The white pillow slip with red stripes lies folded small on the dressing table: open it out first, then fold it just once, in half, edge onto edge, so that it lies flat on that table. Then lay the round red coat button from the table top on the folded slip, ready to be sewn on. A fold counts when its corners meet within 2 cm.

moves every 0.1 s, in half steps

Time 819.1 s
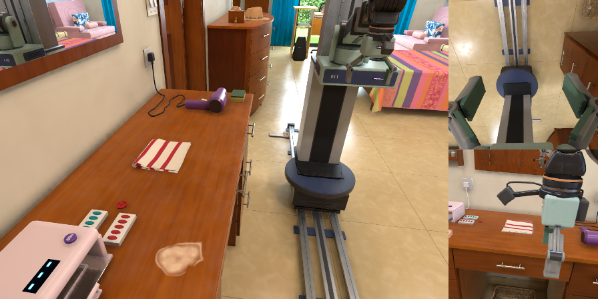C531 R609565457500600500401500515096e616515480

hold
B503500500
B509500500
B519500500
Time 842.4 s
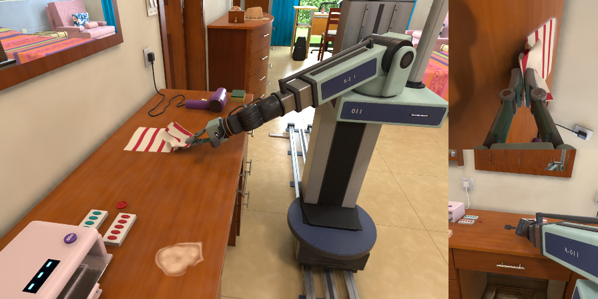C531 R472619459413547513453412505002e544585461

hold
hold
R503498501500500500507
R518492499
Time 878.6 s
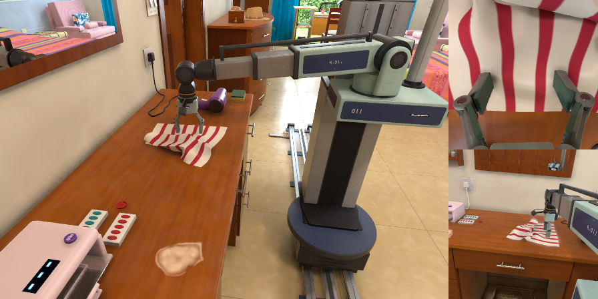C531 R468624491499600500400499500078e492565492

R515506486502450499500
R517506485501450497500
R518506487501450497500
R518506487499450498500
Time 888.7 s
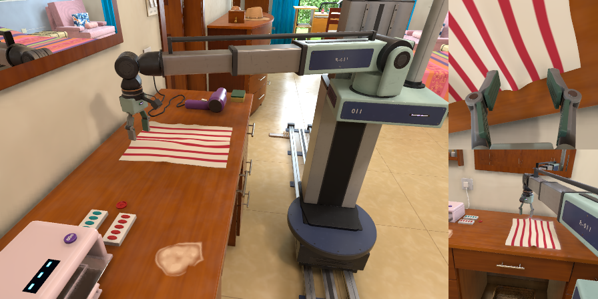C531 R428610460500600500458500409059e453554466

R478486434500550500500
R478486434500548500496
R480488437500546500500
R481490446500540500500
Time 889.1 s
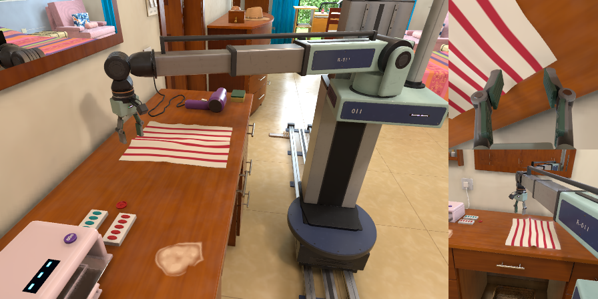C531 R425608450500600500436500424053e450552456

R487492459500530500500
R490494471500522500500
R495496484
hold
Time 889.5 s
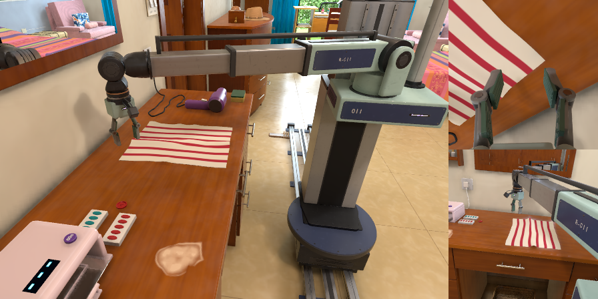C531 R423607445500600500427500432053e448551451

hold
hold
R498520501
R497542502500502500500
R495566503
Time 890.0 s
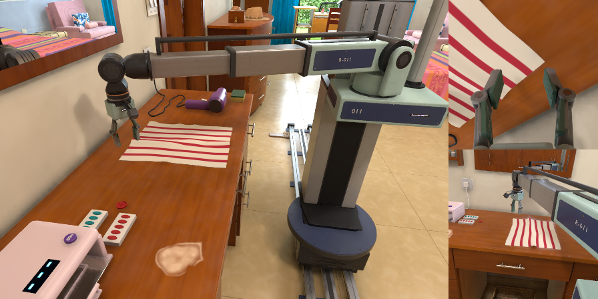C531 R423609445500600500426500432053e448553451

R495578503500504500500
R498570504
R499554503
hold
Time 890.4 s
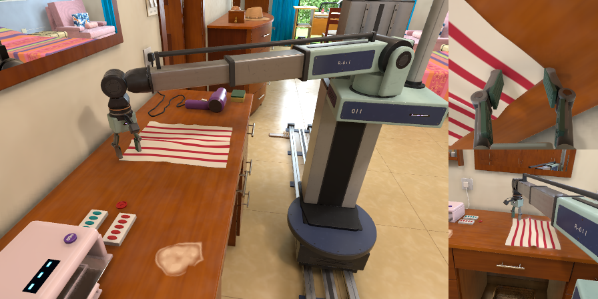C531 R423621446500600500425500433053e447563451

R500514500
hold
hold
hold
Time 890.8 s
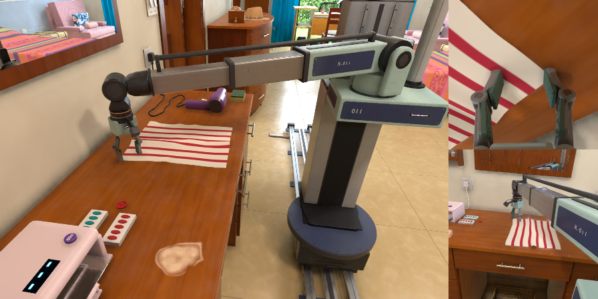C531 R423622446500600500425500434053e447564451

hold
R500502500
R500504500
R500506500500498500489
hold
R500508500500498500490
hold
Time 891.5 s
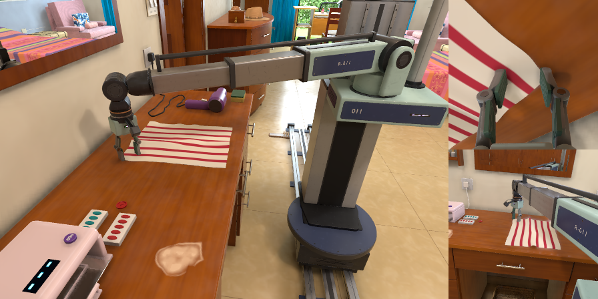C531 R423622446500600500426500433044e447564451

R500510500499500498490
R500510500499500498490
R500510500499500498490
R500510500500500500500
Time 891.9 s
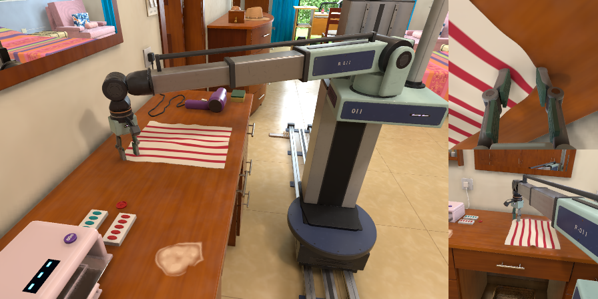C531 R423622446500600500426500433034e447564452

R498510501500500500490
R498510501500498500490
R498510501500498500490
R500510500500500500490
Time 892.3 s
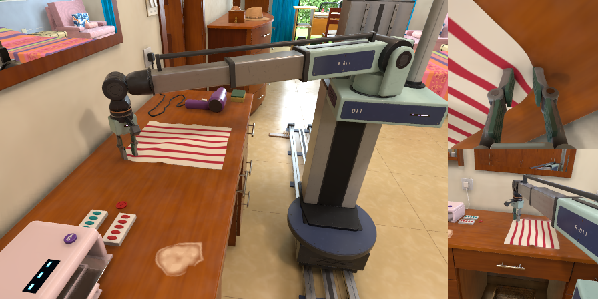C531 R423622446500600500426500433023e447564452

R499510498502502499490
R499510498502500499490
R499510498500498500493
R500510500500498500494
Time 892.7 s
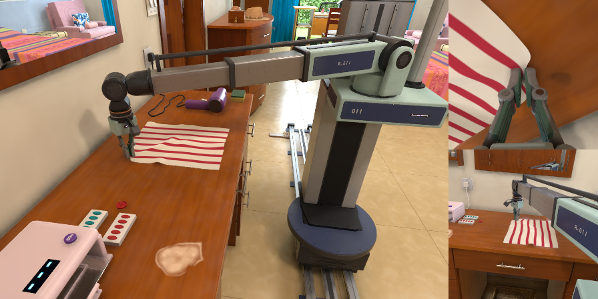C531 R423622445500600500426500433004e447564451

hold
R500508500499500498495
hold
hold
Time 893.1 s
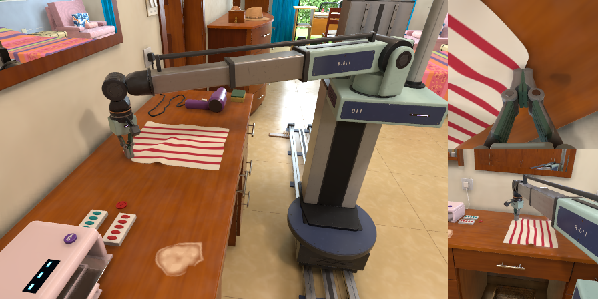C531 R423622446500600500426500433000e447564452

hold
R504500500498504504500
R510490501495508510500
R521474499488514519500
R528458500482518525500
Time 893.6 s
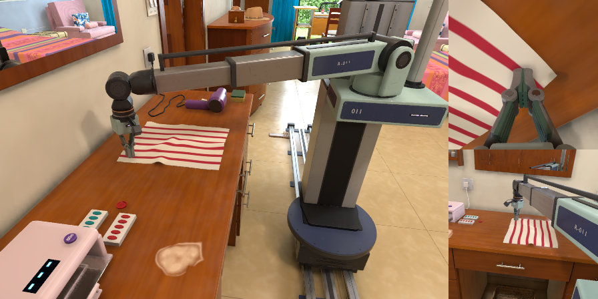C531 R424621445496600497424495435000e450563453

R528452500479520527500
R525456499481520526500
R519466500485516521500
R515476498489510513500
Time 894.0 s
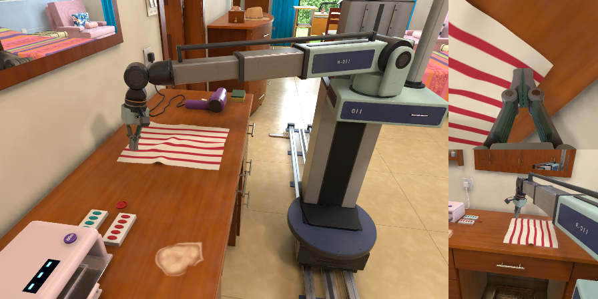C531 R428614445481598488420478445000e463558458

R509488499494506509500
hold
hold
R500500500
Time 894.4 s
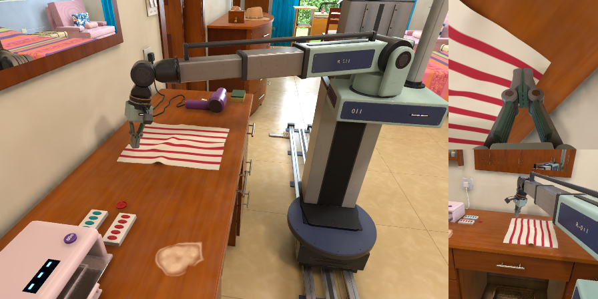C531 R429613445477596486419473448000e466557459

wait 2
R496500498504500495511
R491498496507500489537
R482498494512500481500
R476498496517500474540
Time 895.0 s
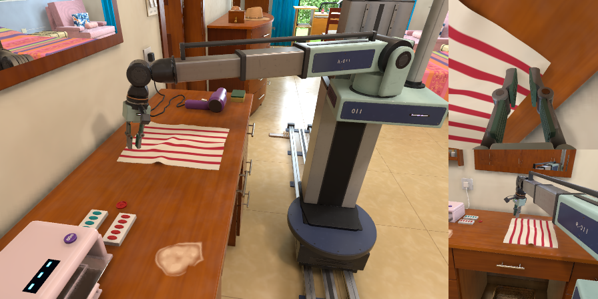C531 R428612445482598489418478447028e463556457

R475498494517500471527
R475498494516500472514
R481498495513500478500
R489500497510500485500
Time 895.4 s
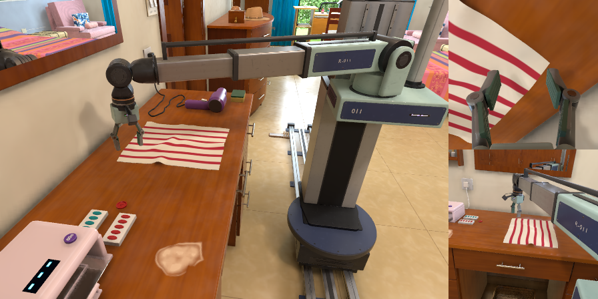C531 R424612444495600496416494446060e450555452

R495500499
hold
hold
hold
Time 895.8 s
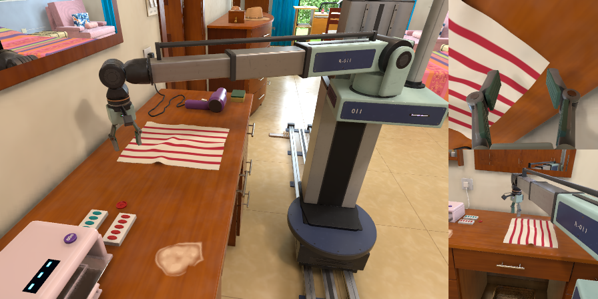C531 R423612444500600500416500446060e448555450

R500514500
R500528500
R500544500
R500552500
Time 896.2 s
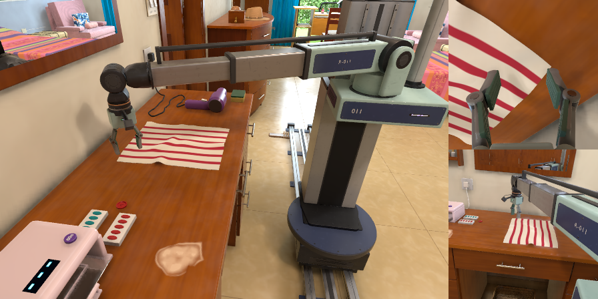C531 R423616444500600500416500446060e448558450

R500548500
R500538500
hold
R500510500
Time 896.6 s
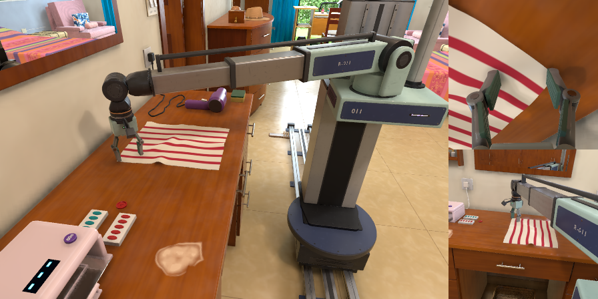C531 R423622444500600500416500446060e448564450

hold
hold
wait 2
R500504500
R500506500500500500490
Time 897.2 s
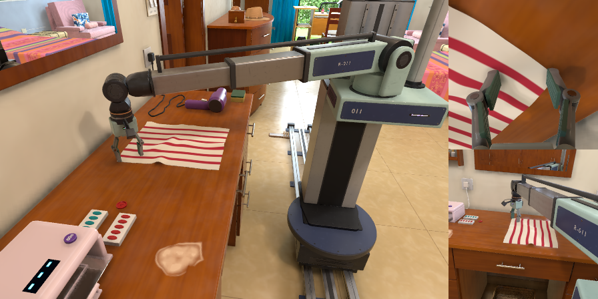C531 R423622444500600500416500446060e448564450

hold
R500504500500498500480
hold
R499510498500500500490
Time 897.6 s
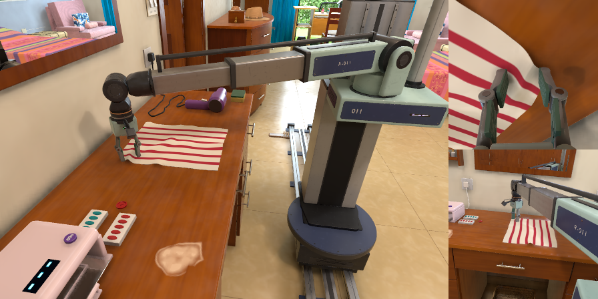C531 R423622444500600500416500445038e448564450

hold
R499512498500500500490
hold
R500510500502500499490
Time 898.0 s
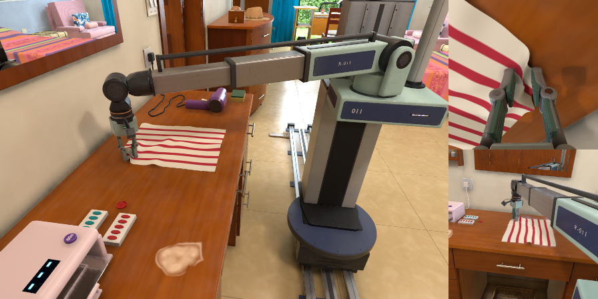C531 R423622444499600500416499445018e448564450

hold
R500510500500500500494
R500510500500500500494
hold
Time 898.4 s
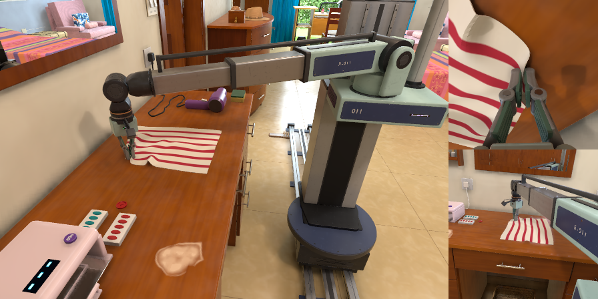C531 R423622444499600500416499445003e448564450

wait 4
R498508501499502498500
hold
hold
hold
R504500500498502504500
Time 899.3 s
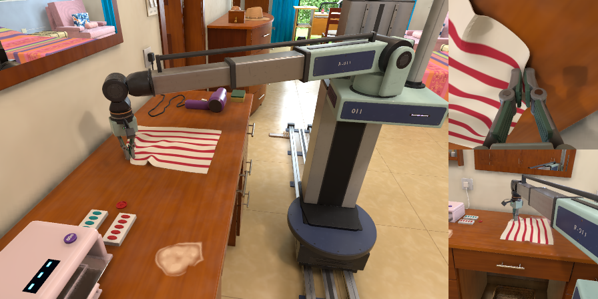C531 R423622444500600500416500446003e448564450

R509490499495506510500
R515474498489512521500
R522458498486516527500
R524452497484518531500
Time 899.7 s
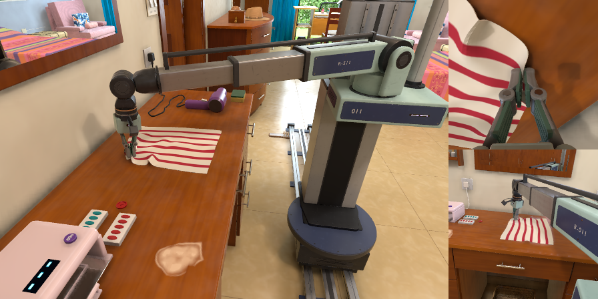C531 R425620444494600496414493449003e454562452

R524456497484516528500
R517466497487512522500
R513478499490508515500
R506488499
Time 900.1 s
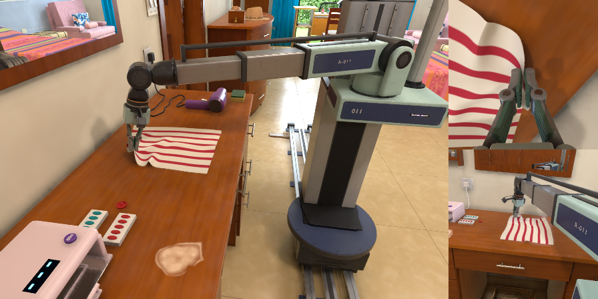C531 R428613443478597489412475458003e465557455

hold
R500498500499502503500
hold
hold
